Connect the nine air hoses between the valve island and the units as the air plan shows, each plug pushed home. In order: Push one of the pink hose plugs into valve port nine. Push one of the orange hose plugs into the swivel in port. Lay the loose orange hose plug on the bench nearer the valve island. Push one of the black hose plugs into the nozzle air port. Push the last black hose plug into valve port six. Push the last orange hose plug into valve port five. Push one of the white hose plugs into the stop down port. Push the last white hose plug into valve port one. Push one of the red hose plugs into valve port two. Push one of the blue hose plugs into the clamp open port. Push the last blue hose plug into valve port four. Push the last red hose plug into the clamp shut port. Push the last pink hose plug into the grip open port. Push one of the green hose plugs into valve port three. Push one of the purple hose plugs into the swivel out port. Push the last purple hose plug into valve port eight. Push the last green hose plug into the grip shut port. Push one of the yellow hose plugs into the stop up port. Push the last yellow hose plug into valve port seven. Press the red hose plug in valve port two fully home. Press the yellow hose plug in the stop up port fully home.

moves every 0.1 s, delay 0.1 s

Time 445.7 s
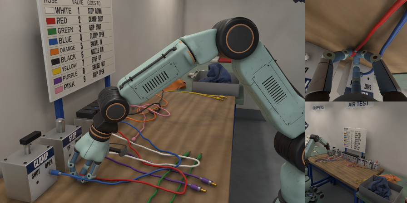C518 R447613418456589508477497403005t500482645i505504645m495504646e551518423

hold
R500500498m533480469
R501490496
R502472492t500527484
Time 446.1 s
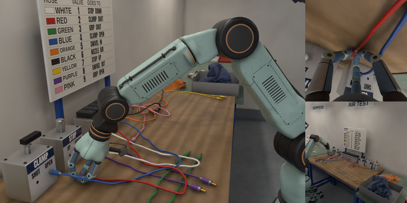C518 R447612417456590508477497403005t500482645i505505646m495504646e551518423

R502457487500501500500t500522488i474483477m527483476
R500454477501501500500t500518491i478485482m523485481
R495461467501502500500t500519490i476485481m525485479
R488480459501503499500t500522489i474483478m527483477
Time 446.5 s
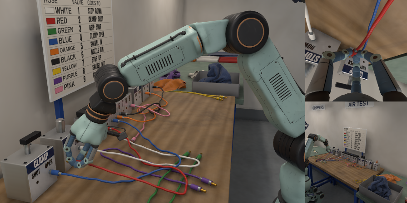C518 R447593408456589509475498403005t500482646i505505646m495504647e556514421

R483502458502504499500t500524486i471482474m529482473
R481521468t500525486i470481473m530482472
R482530483t500520490i476485481m525485480
R488526495500500500500
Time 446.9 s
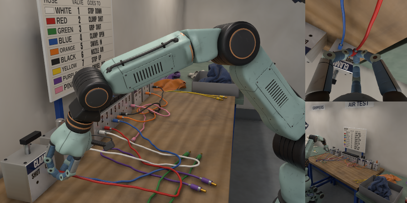C518 R440599394458590513471500404005t500482646i505505646m495504647e546522413

R493517499t500519491i477485482m523486481
R497508500t500517492i479486484m522486483
hold
Ri479487484m521487483
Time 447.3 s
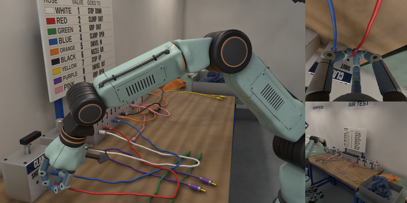C518 R438604394458590513471500404005t500481646i506504646m495504647e543524413

Rm521487484
Rt500517492i480487485
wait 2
R496499500500500502500m520487484
R492498500501501503500
R491498500t500516492
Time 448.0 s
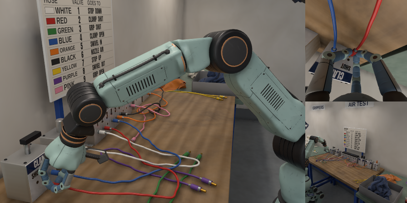C518 R437603394456589513471500404005t500481646i506504646m495504647e543525412

R492499500
R494500501500500501500
R495501501
R495501501t500517492
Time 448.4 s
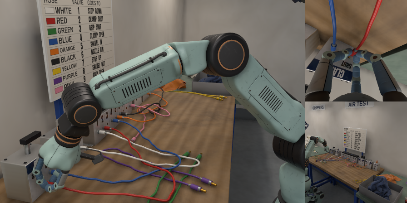C518 R433603394455588514470500404005t500481646i506504646m495504647e541526412

R495502501
R495501501
R496500501
Rt500519491i478486483m523486482
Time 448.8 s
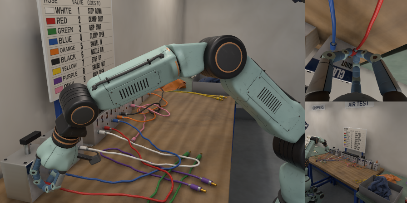C518 R432603395455588514470500405005t500481646i506504646m495503646e540528412

R497501501t500521489i475485480m525485479
Rt500523488i473483477m527484476
hold
hold
R497501501
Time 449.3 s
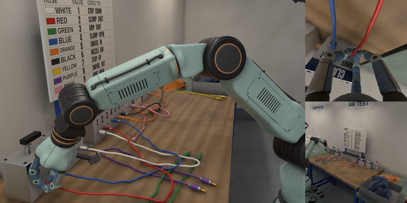C518 R431603395455588514470500405005t500481646i506504646m496503646e540528412

R496500501
R496500501
hold
hold
hold
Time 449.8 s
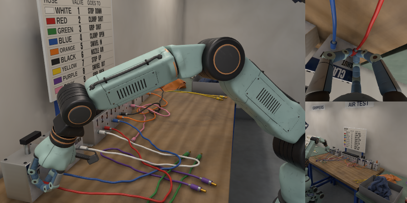C518 R431603395455588514470500405005t500481646i506504646m496503646e539528412

R495501501
R492501502m527484477
R489500503
R488501504
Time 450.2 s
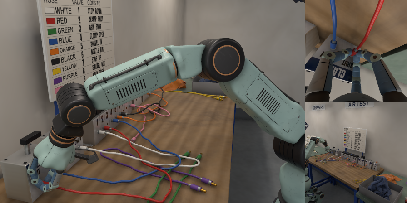C518 R430603395455588514470500405005t500481646i506504646m496503646e538530411

R488501504m526484477
R489502503
hold
Rt500522488i472485477m523485478
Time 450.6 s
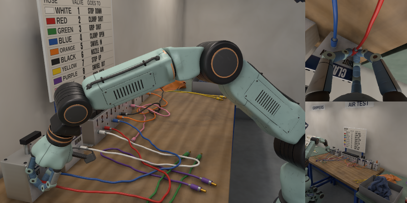C518 R429603396455588514470500405005t500481646i508504647m499503646e537531411

R494502502t500522489i472485478m522485479
R497502501
hold
R496502501t500521489
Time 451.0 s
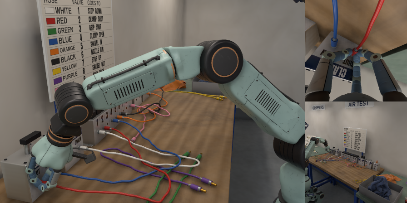C518 R429603396454588514470500405005t500481646i508504647m498503646e538530411

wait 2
Rt500487500i502502500m494503502
Rt500486498m492505503
Rt500488497i502502500m489507504
Rt500488499m486509505
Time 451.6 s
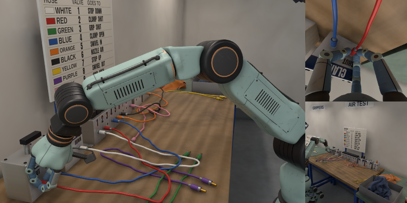C518 R429603396454588514470500404014t500471645i511505647m498504646e538530412

Rt500497501m484508505
Rt500501503m483508506
Rt500504502m481507506
Rm479506507
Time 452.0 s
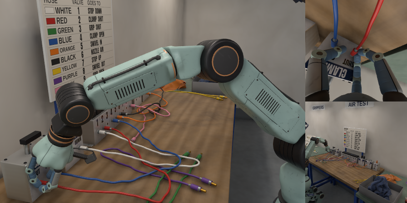C518 R429603396454588514471500404019t500467646i511506647m497505646e538529412

Rm478506507
Rm477505507
hold
Rm477504506
R496501501
R500497499m478504505
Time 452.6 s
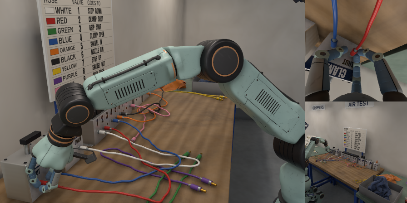C518 R429603396454588514471500404018t500468646i511506647m495505648e538530412

R507491498m479504505
R519482494m482503504
R530476490m491502502
R538476488m508499498
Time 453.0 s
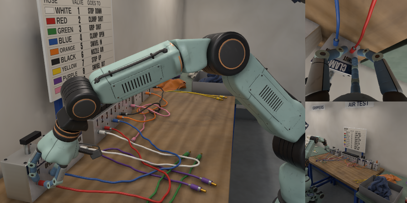C518 R435598394454588514470500404029t500468646i510506647m478507652e542526412

R539476488t500499501m513498496
R530475490m512497496
R518475494t500498501m507498497
R504482499t500499500m503499498
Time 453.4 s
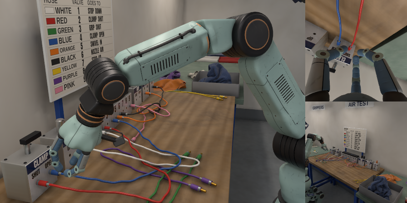C518 R450586389454588514470500404021t500467647i510506647m490505648e556514414

R495489502
hold
R498499500
hold
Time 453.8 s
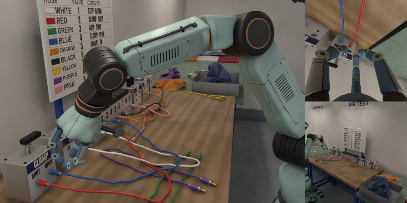C518 R448583390455588514470500405021t500466647i510506647m492505647e556515414

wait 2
B500497500
B500492500
B500486500
B499481500
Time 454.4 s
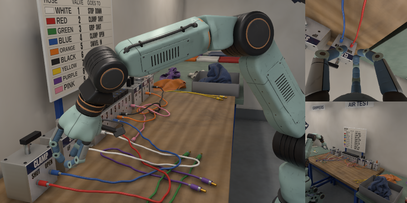C518 R449583392455588514470500405021t500466647i510506647m492505647e556515417

R500500501 B499477500
B499473500
B500469500
B500466500
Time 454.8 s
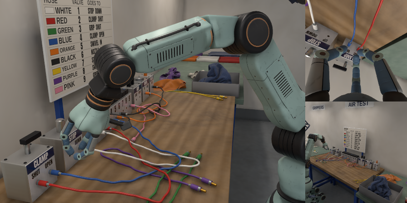C518 R453583403455588514470500405021t500466647i510506647m492505647e560515428

B499465500
B499464500
B499464500
B499465500
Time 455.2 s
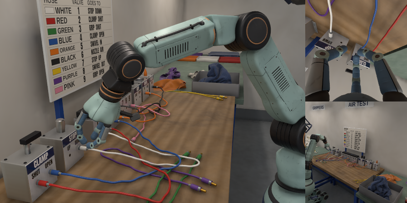C518 R458583418455588514470500405021t500466647i510506647m492505647e565515443

B499467500
B500469501
B500472501
B500477500
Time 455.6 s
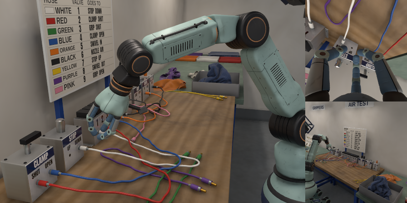C518 R462583431455588514471500404021t500466647i510506647m492505647e569515456

B499482500
B499487500
B500492500
hold
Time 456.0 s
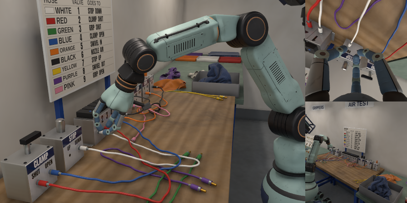C518 R464583437455588514470500404021t500466647i510506647m492505647e571515461

hold
hold
hold
hold
R502497507500502499500
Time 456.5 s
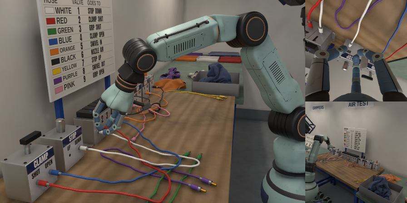C518 R464583437455588514470500404021t500466647i510506647m492505647e571515461

R505494515499506498500
R509496530498517495500
R512500543496527492500
R513503551494534491500
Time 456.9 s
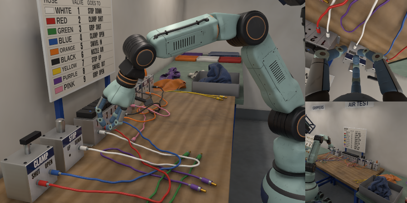C518 R467581447462591519454499411021t500466647i510506647m492505647e571515464

R514505552493536491500
R515507553492537492500
R515508553491536493500
R515509554490537494500
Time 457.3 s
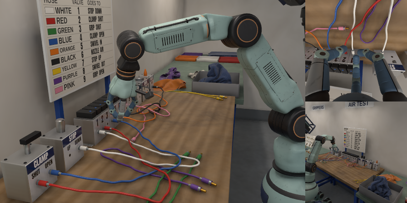C518 R474584469485596522415499447021t500466647i510506647m492505647e568517470

R516510554490537495500
R517511555489536497500
R517512555489535499500
R516513549491530500500
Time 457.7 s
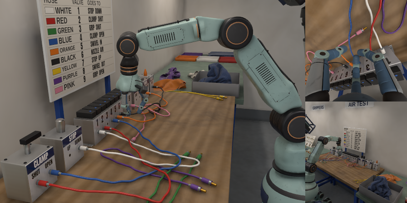C518 R481589493499600509400500500021t500466647i510506647m492505647e567518480

R514514540494523501500
R510513527496513501500
R506510515498506500500
R502506506
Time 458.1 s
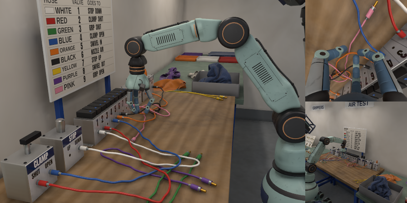C518 R486594507500600499404500528021t500466647i510506647m492505647e568518485

hold
hold
hold
hold
R500517495
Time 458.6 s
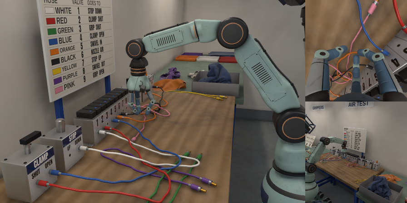C518 R486595508500600500404500529021t500466647i510506647m492505647e568518485

R499533490
R499535492
R500528497
R500521500
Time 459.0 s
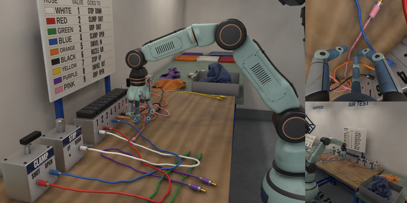C518 R486606505500600500404501529021t500466647i510506647m492505647e566519485

R500515500
R500508500
R500504500
R500503500
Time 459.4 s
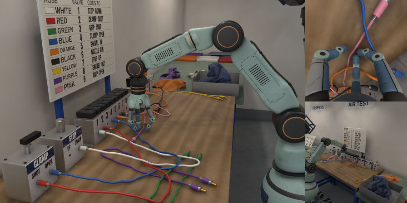C518 R486613505500600500404500529021t500466647i510506647m492505647e565521485

hold
Rt500500499m499500500
hold
Rt500505500i496498500m504498500
Rt500504500i496498500
R501501501t500504500i496498500
R501503500t500505500i496498500m504498500
